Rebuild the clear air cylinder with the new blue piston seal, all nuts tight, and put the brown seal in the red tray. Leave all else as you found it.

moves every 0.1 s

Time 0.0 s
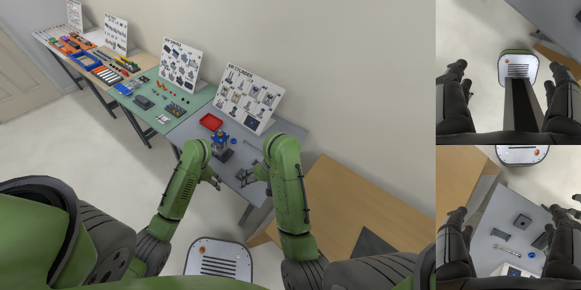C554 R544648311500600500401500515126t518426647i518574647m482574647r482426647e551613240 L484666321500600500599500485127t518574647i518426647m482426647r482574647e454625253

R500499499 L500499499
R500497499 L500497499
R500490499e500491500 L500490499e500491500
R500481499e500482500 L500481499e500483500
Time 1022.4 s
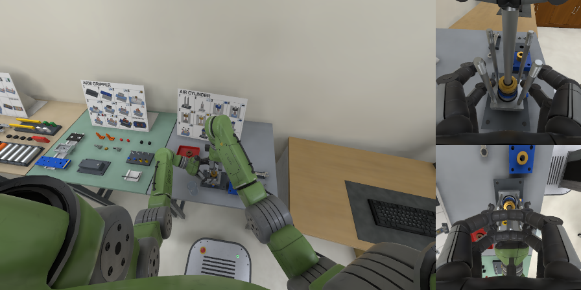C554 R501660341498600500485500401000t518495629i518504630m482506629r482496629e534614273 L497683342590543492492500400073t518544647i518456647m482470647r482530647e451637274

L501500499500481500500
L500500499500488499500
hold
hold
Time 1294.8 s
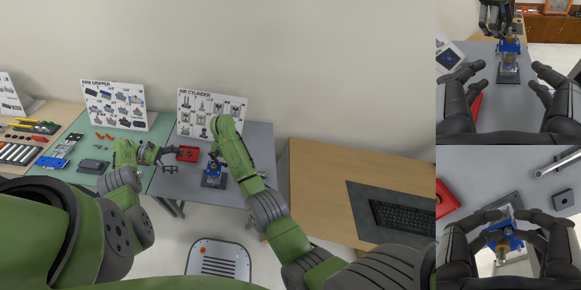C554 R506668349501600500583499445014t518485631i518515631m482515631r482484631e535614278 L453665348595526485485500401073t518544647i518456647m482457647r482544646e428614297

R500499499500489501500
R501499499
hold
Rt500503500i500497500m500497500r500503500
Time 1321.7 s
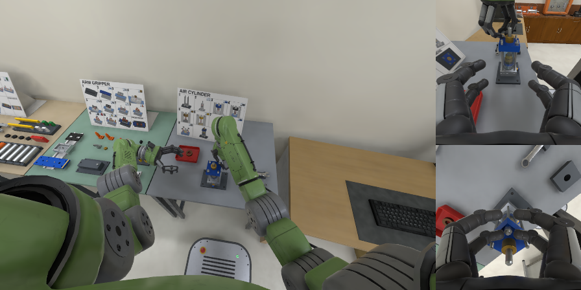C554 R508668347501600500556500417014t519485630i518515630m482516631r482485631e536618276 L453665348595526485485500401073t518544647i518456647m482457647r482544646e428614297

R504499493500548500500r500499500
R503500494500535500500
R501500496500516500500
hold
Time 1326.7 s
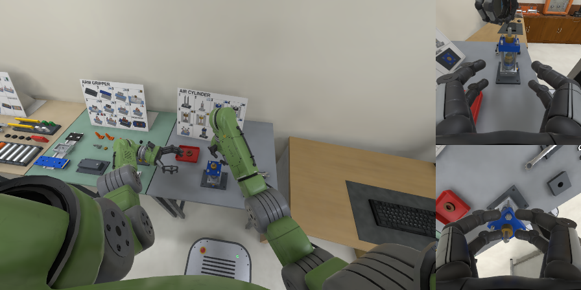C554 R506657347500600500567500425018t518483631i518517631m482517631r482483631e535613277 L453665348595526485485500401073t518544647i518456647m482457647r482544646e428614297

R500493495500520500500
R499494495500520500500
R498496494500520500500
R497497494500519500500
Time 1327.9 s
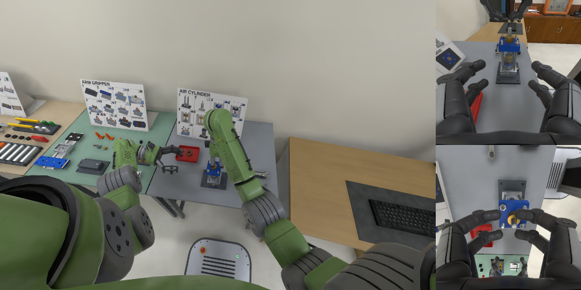C554 R502655342500600500490500400018t518483631i518517631m482517631r482483631e533617276 L453665348595526485485500401073t518544647i518456647m482457647r482544646e428614297

R496500494500519500500
R497499495500519500500
R497499495500520500500
R497499495500520501500
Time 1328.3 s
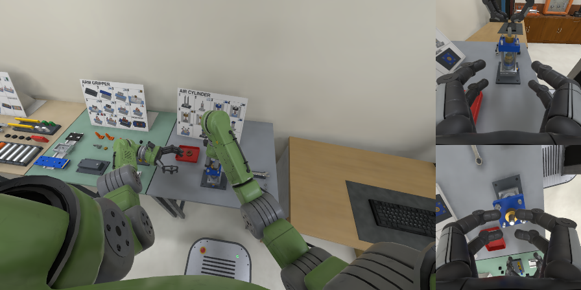C554 R500655340501600500459500409018t518483631i518517631m482517631r482483631e532618275 L453665348595526485485500401073t518544647i518456647m482457647r482544646e428614297

R497500495500520501500
R496499495500520500500
R496499494500520500500
R496499494500519500500
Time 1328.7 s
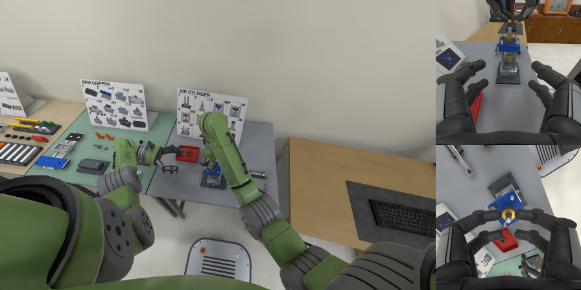C554 R498655339500600500437500422018t518483631i518517631m482517631r482483631e531620275 L453665348595526485485500401073t518544647i518456647m482457647r482544646e428614297

R497500495500519500500
R497499495500520500500
R497500495500520500500
R497500494500519500500
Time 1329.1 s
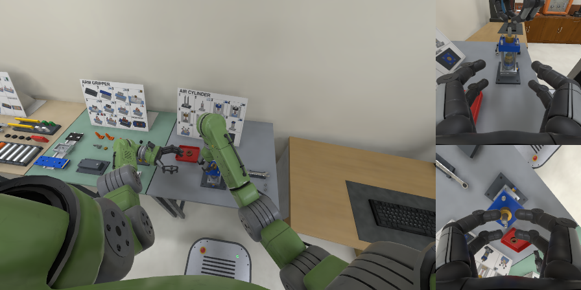C554 R496655337501600500416500446018t518483631i518517631m482517631r482483631e531620274 L454665348595526485485500401073t518544647i518456647m482457647r482544646e428614297

R497499494500519500500
R497499494500520500500
R496499495500520501500
R497499496500520501500
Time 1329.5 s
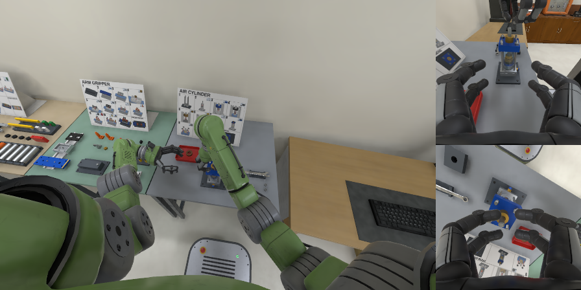C554 R494655335500600500404500472018t518483631i518517631m482517631r482483631e531620273 L454665348595526485485500401073t518544647i518456647m482457647r482544646e428614297

R497499495500520500500
R497499495500519500500
R496500494500519500500
R496500495500520500500
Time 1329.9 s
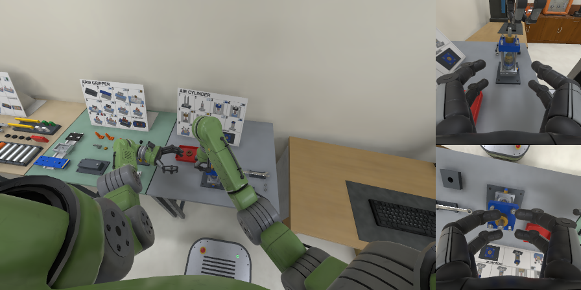C554 R493655334500600500400500496018t518483631i518517631m482517631r482483631e530620272 L454665348595526485485500401073t518544647i518456647m482457647r482544646e428614297

R497500495500520500500
R497500496500520500500
R496502496500519500500
R496504497500519501500
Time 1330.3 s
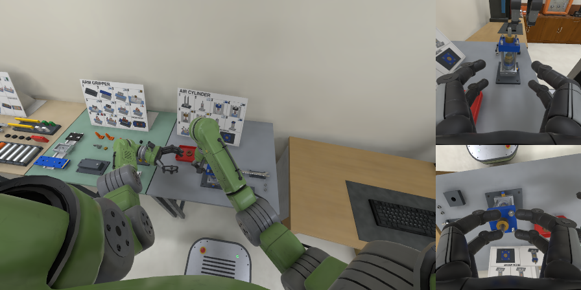C554 R491656333501600500404501528018t518483631i518517631m482517631r482483631e529621272 L454665348595526485485500401073t518544647i518456647m482457647r482544646e428614297

R496506498500520501500
R497506499501520500500
R497506499501520500500
R496505499500519500500
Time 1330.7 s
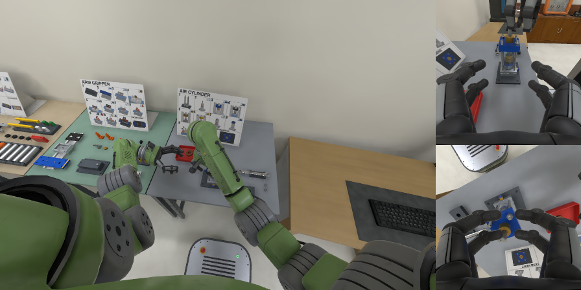C554 R489659333500600500416500554018t518483631i518517631m482517631r482483631e528624272 L454665348595526485485500401073t518544647i518456647m482457647r482544646e428614297

R496506499500519500500
R496507499500518500500
R497510499500515501500
R498512499500511501500
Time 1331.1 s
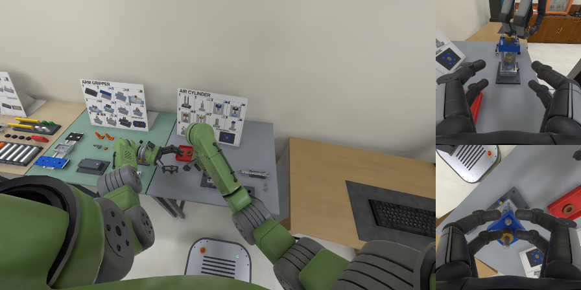C554 R487662333500600499433501574018t518483631i518517631m482517631r482483631e527627273 L454665348595526485485500401073t518544647i518456647m482457647r482544646e428614297

R500512499
R501509498501502500500
R501504498
hold
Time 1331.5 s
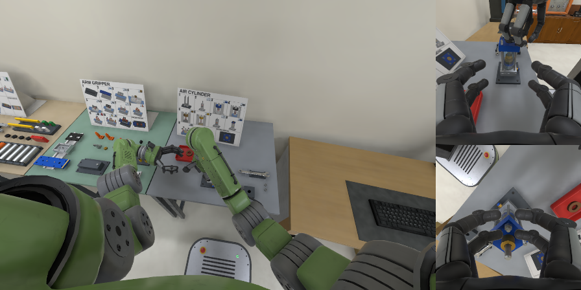C554 R487666333500600500437500578018t518483631i518517631m482517631r482483631e527630272 L454665348595526485485500401073t518544647i518456647m482457647r482544646e428614297

hold
R501499499
Rt500501500r500501500
R501501499500501500500t500503499i500496498m500495498r500505498
R501503499500502500500t500502500i500498500m500498500r500501500
R501504499500502500500t500504498i500494497m500494497r500505497
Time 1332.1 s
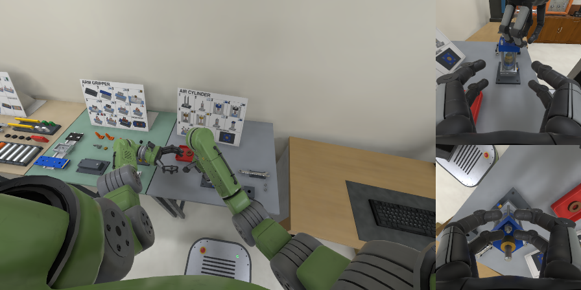C554 R487667333500600500438500578014t518485630i518515630m482515630r482486630e527630272 L454665348595526485485500401073t518544647i518456647m482457647r482544646e428614297

R501503499t500500501i500501501m500501501r500499501
Ri500501501
Rt500498501
hold
Rr500499500
hold
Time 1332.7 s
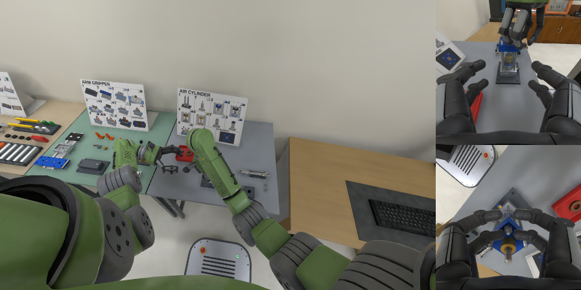C554 R487668333500600500438500579014t518484631i518515630m482515631r482485631e528630272 L454665348595526485485500401073t518544647i518456647m482457647r482544646e428614297

hold
R501500499
R501501499
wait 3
Rt500505500i500495500m500495500r500505500
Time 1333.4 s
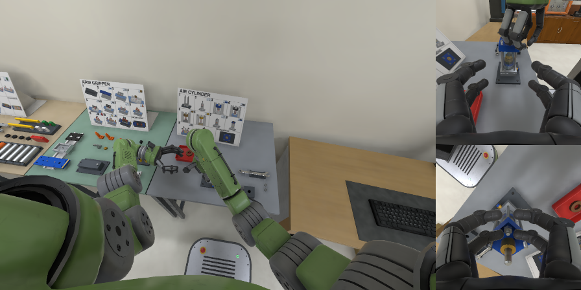C554 R487668333500600500438500579014t518484631i518515630m482515631r482484631e528630272 L454665348595526485485500401073t518544647i518456647m482457647r482544646e428614297

hold
Rt500505500i500495500m500495500r500505500
Rt500504500i500495500m500495500
R501500499t500503500i500495500m500499500r500500499
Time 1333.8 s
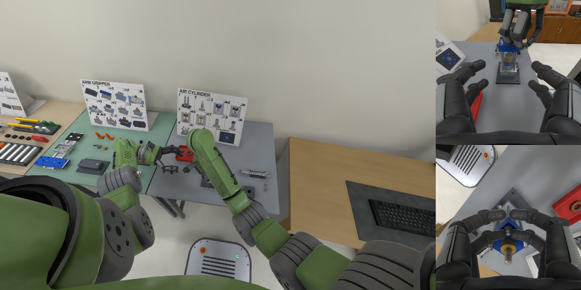C554 R487668333500600500438500579003t518490631i518510631m482511631r482488632e528630272 L454665348595526485485500401073t518544647i518456647m482457647r482544646e428614297

Rt500503500i500495500m500500499
Rt500504500i500496500m500500499
Rt500500499i500499499m500498499r500501499
Rt500504496i500492494m500490495r500509495
Rt500511491i500482486m500480487r500520488
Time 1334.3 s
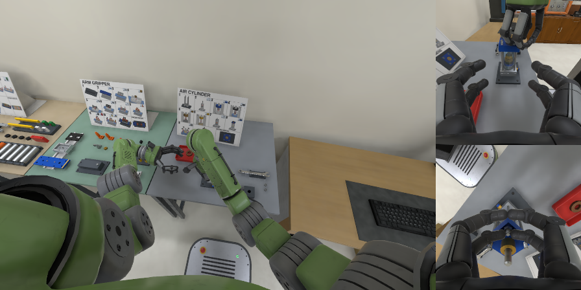C554 R487669333500600500438500579000t518493629i518505629m482511631r482487631e528631272 L454665348595526485485500401073t518544647i518456647m482457647r482544646e428614297

Rt500518486i500474477m500471477r500529478
Rt500518485i500473476m500469473r500531474
R502499498500493500500
R503499496500479500500t500517486m500469473
R505499495500469500500r500531474
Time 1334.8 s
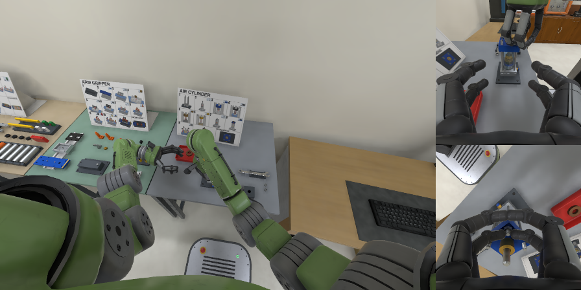C554 R487669332500600500429500570000t518494629i518504629m482511631r482487631e528631271 L454665348595526485485500401073t518544647i518456647m482457647r482544646e428614297

R506499495500466500500
R505499496500473500500
R503499498500486500500
hold
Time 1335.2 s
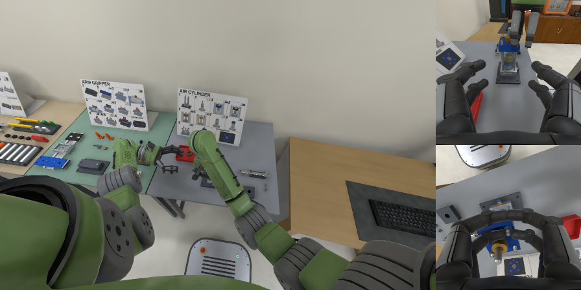C554 R488668331500600500408500540000t518494629i518504629m482511631r482487631e529630270 L454665348595526485485500401073t518544647i518456647m482457647r482544646e428614297

hold
Ri500474477m500469474
Rt501511491i500481485m500476482r500524482
Rt500500498i500497496m500491493r500510493
Rt500491501i500510501m500503499r500498499
Rt500491502i500512502m500505500r500497500
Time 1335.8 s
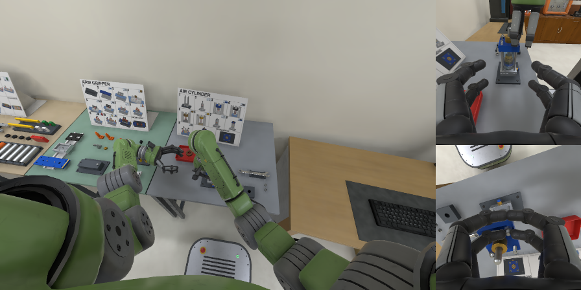C554 R488668332500600500408500540000t518493628i518504628m482511631r482488631e529630270 L454665348595526485485500401073t518544647i518456647m482457647r482544646e428614297

Rm500505500r500496500
hold
R501499498m500501500
R500499498500503500500
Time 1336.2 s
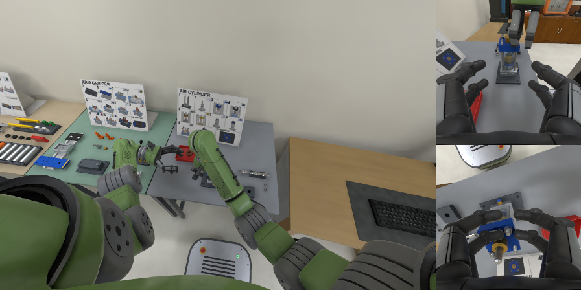C554 R488668332500600500408500540015t518485631i518515630m482516631r482484630e529630270 L454665348595526485485500401073t518544647i518456647m482457647r482544646e428614297

R498499500500519500500
R496499502500537500500
R496500504500547500500
R496500505501549501500
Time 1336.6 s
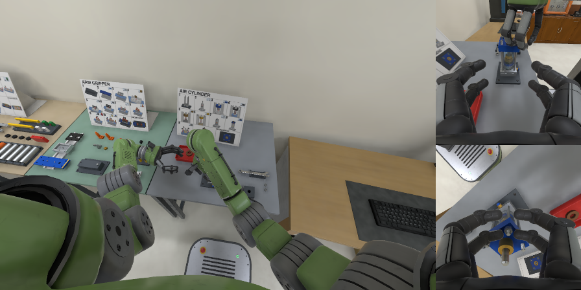C554 R487669333500600500434501575015t518485631i518516630m482516631r482484630e528630272 L454665348595526485485500401073t518544647i518456647m482457647r482544646e428614297

R498499505501548501500
R499498505500545500500
R500499503500529500500
R500499500500512500500
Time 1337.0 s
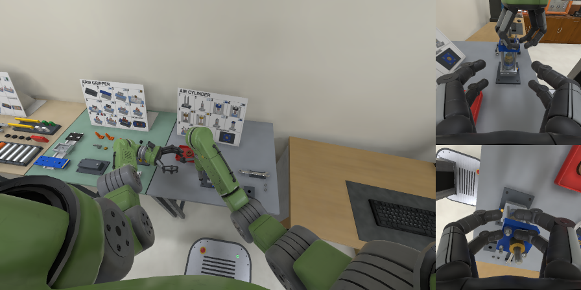C554 R486669335500600500487500599015t518485631i518516630m482516631r482484630e526631274 L454665348595526485485500401073t518544647i518456647m482457647r482544646e428614297

R501499499
hold
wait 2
Rt500506500i500495500m500495500r500505500
hold
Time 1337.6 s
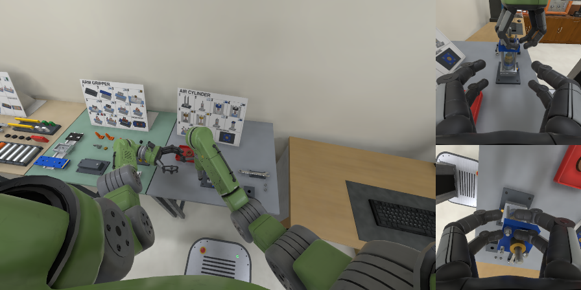C554 R486669335500600500489500599013t518486631i518515631m482515631r482485630e526631274 L454665348595526485485500401073t518544647i518456647m482457647r482544646e428614297

Ri500495500m500495500r500505500
Rt500503500i500495500m500495500r500501500
Rt500503500i500495500m500495500r500500499
Rt500503500i500495500m500500499r500500499
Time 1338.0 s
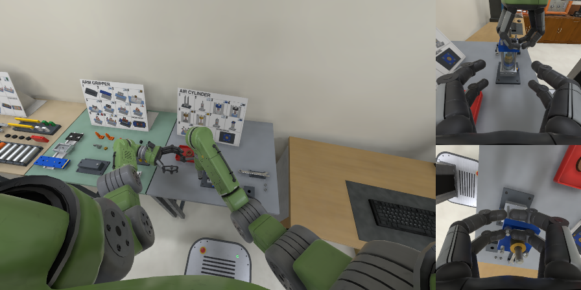C554 R486668335500600500489500599001t518492631i518509631m482510631r482487631e526631274 L454665348595526485485500401073t518544647i518456647m482457647r482544646e428614297

Rt500504500i500495500m500500499
Rt500501499i500497498m500496498r500504498
R501499498t500507494i500488491m500485492r500514492
Rt500514488i500478482m500475483r500524484
Rt500518484i500473475m500469473r500531475
hold
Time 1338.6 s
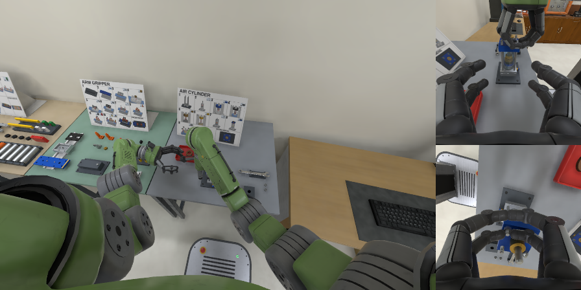C554 R486668335500600500489500599000t518495629i518505629m482510631r482487631e526631274 L454665348595526485485500401073t518544647i518456647m482457647r482544646e428614297

R501499497500490500500t500517486i500474477
R502499494500471500500
R504499492500457500500
R505499492500452500500
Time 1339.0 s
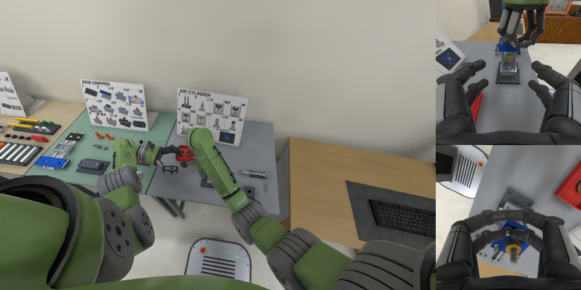C554 R486668334500600500455500589000t518495629i518505629m482510631r482487631e527631273 L454665348595526485485500401073t518544647i518456647m482457647r482544646e428614297

R507499493500451500500
R508499494500451500500
R507499495500462500500
R505500497500481500500
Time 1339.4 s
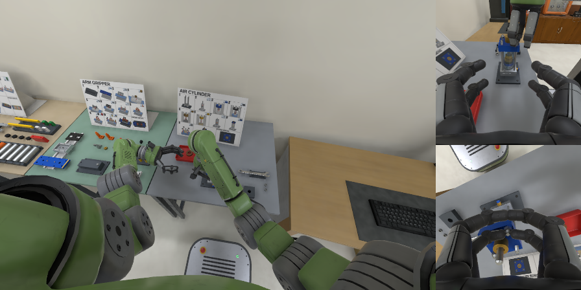C554 R488668332500600500410500544000t518495629i518505629m482511631r482487631e529631270 L454665348595526485485500401073t518544647i518456647m482457647r482544646e428614297

Rm500468472
R502500499500500500500
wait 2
Rt500515488i500477480m500471476r500528477
Rt500506495i500489491m500482487r500518488
Rt500494501i500505500m500498497r500503497
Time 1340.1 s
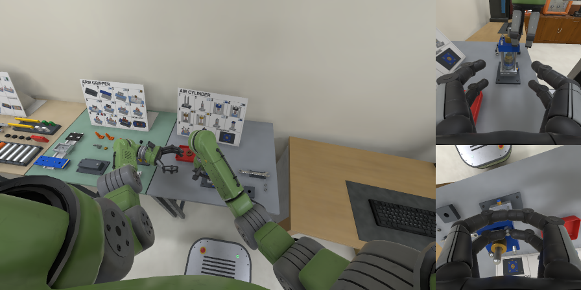C554 R488668332500600500408500539000t518495629i518504629m482511631r482487631e529631270 L454665348595526485485500401073t518544647i518456647m482457647r482544646e428614297

Rt500490502i500511502m500505499r500497500
Rm500505499
Rm500505500r500496500
Rm500502501
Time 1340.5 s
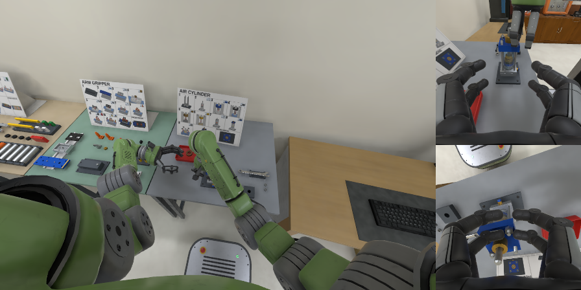C554 R489669331500600500408500540013t518485630i518514630m482515630r482485631e529631270 L454665348595526485485500401073t518544647i518456647m482457647r482544646e428614297

Rr500499500
hold
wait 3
R501495499
R502490498
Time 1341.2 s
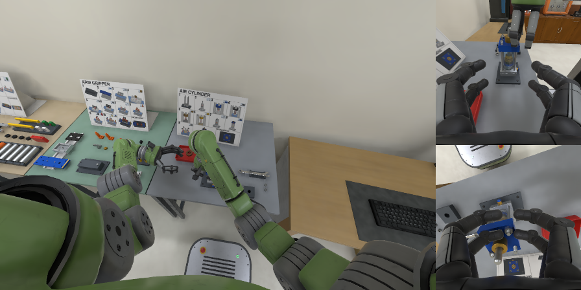C554 R489669332500600500408500540015t518484631i518515630m482516631r482484630e529630270 L454665348595526485485500401073t518544647i518456647m482457647r482544646e428614297

R504485495
R507481491500499500500
R513482485500498500500
R517485481500497500500
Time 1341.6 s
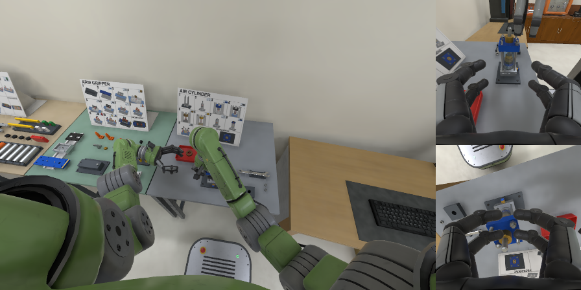C554 R491661328500600501408499539015t518485631i518515630m482516631r482484630e531627268 L454665348595526485485500401073t518544647i518456647m482457647r482544646e428614297

R513491486
R505496494e503491496
hold
hold
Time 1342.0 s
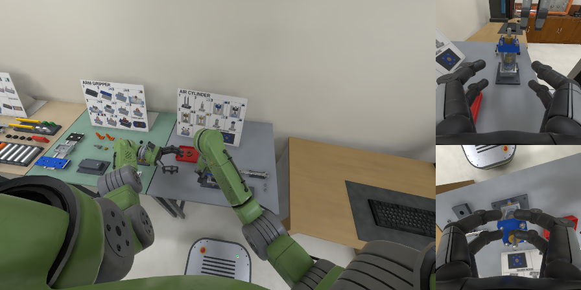C554 R494660325500600500407500537015t518485631i518515630m482516631r482484630e533625265 L453666348595526485485500401073t518544647i518456647m482457647r482544646e427614298

hold
R513499492500498500500t500499500i500502500m500501500r500499500
R525499486500497500500
R533502486500497500500
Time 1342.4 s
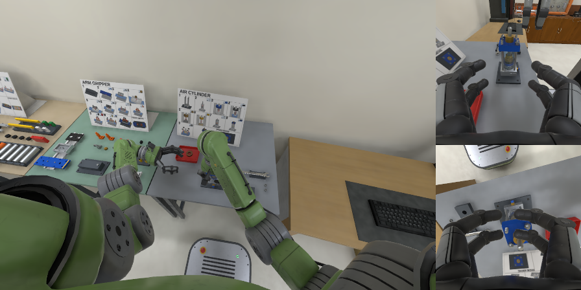C554 R499660323500600500406500535016t518484631i518516631m482516631r482483631e537625260 L454666348596526485485500401073t518544647i518456647m482457647r482544646e428614297

R535506491500497500500t500499500
R535509495500496500500
R535510497499496499500
R535509497499497499500
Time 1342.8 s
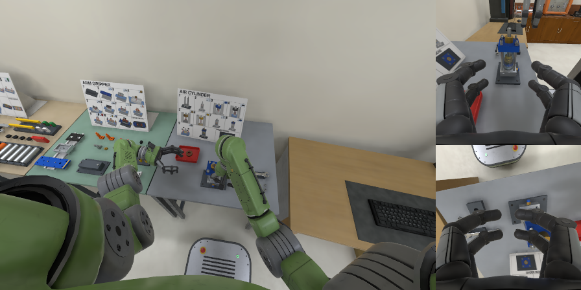C554 R512663321499600500405499530018t518483630i518517631m482517631r482483631e543627255 L453666348595526485485500401073t518544647i518456647m482457647r482544646e427614297

R536509497500497499500
R536510496500497500500
R536510496500496500500
R535511497
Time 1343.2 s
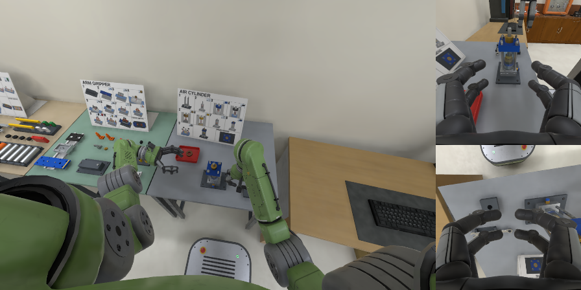C554 R527667319499600500403499525018t518483630i518517631m482517631r482483631e548629249 L453666348595526485485500401073t518544647i518456647m482457647r482544646e428614297

R533514498500497499500
R531518500500497499500
R530520501500497499500
R530522501501498499500
